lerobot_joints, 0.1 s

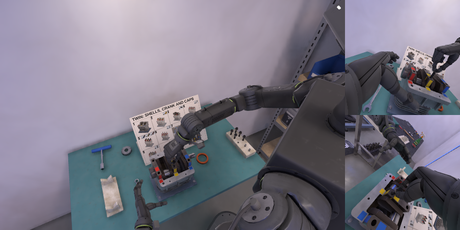R joints 48 23 -77 99 51 -54 1, 433 64 254, 0 0 -100, 34 94 0, 3, tips 13 28 104, 13 49 105, 5 38 53, -9 36 47, -18 35 43. L joints 37 63 -97 89 56 42 67, 417 206 226, 13 -92 -36, -98 -7 -20, 81, tips 12 25 95, 18 -104 95, 3 -104 96, -10 -104 93, -24 -101 75. Torso joints 937. Base. Camera 138 363 976, 48 -50 -72, -75 -66 -4
{"right_j1.pos": 48.2, "right_j2.pos": 22.5, "right_j3.pos": -76.7, "right_j4.pos": 98.6, "right_j5.pos": 50.9, "right_j6.pos": -53.7, "right_j7.pos": 1.1, "right_grip.pos": 4, "right_thumb_x.pos": 12.6, "right_thumb_y.pos": 27.5, "right_thumb_z.pos": 104.4, "right_index_x.pos": 13.2, "right_index_y.pos": 48.6, "right_index_z.pos": 105.4, "right_middle_x.pos": 5.3, "right_middle_y.pos": 37.9, "right_middle_z.pos": 52.7, "right_ring_x.pos": -8.6, "right_ring_y.pos": 35.8, "right_ring_z.pos": 47.1, "right_little_x.pos": -18.2, "right_little_y.pos": 34.6, "right_little_z.pos": 42.7, "left_j1.pos": 36.6, "left_j2.pos": 62.6, "left_j3.pos": -97.4, "left_j4.pos": 89.4, "left_j5.pos": 56.2, "left_j6.pos": 42.4, "left_j7.pos": 66.5, "left_grip.pos": 100, "left_thumb_x.pos": 12.4, "left_thumb_y.pos": 25.1, "left_thumb_z.pos": 95.0, "left_index_x.pos": 17.6, "left_index_y.pos": -103.5, "left_index_z.pos": 95.3, "left_middle_x.pos": 3.4, "left_middle_y.pos": -103.9, "left_middle_z.pos": 96.2, "left_ring_x.pos": -10.4, "left_ring_y.pos": -104.5, "left_ring_z.pos": 92.8, "left_little_x.pos": -24.4, "left_little_y.pos": -100.7, "left_little_z.pos": 75.2, "t1.pos": 936.6, "forward.pos": 0.0, "left.pos": 0.0, "turn_left.pos": 0.0}

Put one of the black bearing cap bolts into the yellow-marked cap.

{"right_j1.pos": 47.7, "right_j2.pos": 22.2, "right_j3.pos": -77.0, "right_j4.pos": 97.6, "right_j5.pos": 50.6, "right_j6.pos": -52.9, "right_j7.pos": 0.7, "right_grip.pos": 0, "right_thumb_x.pos": 14.5, "right_thumb_y.pos": 41.6, "right_thumb_z.pos": 99.6, "right_index_x.pos": 15.7, "right_index_y.pos": 33.7, "right_index_z.pos": 99.5, "right_middle_x.pos": 5.2, "right_middle_y.pos": 38.0, "right_middle_z.pos": 52.7, "right_ring_x.pos": -8.9, "right_ring_y.pos": 35.2, "right_ring_z.pos": 46.9, "right_little_x.pos": -17.8, "right_little_y.pos": 34.6, "right_little_z.pos": 42.7, "left_j1.pos": 36.6, "left_j2.pos": 62.6, "left_j3.pos": -97.4, "left_j4.pos": 89.4, "left_j5.pos": 56.2, "left_j6.pos": 42.4, "left_j7.pos": 66.5, "left_grip.pos": 100, "left_thumb_x.pos": 12.9, "left_thumb_y.pos": 25.8, "left_thumb_z.pos": 94.0, "left_index_x.pos": 17.5, "left_index_y.pos": -103.8, "left_index_z.pos": 94.8, "left_middle_x.pos": 3.5, "left_middle_y.pos": -104.7, "left_middle_z.pos": 96.4, "left_ring_x.pos": -10.4, "left_ring_y.pos": -104.5, "left_ring_z.pos": 92.8, "left_little_x.pos": -24.3, "left_little_y.pos": -100.3, "left_little_z.pos": 75.8, "t1.pos": 936.6, "forward.pos": 0.0, "left.pos": 0.0, "turn_left.pos": 0.0}
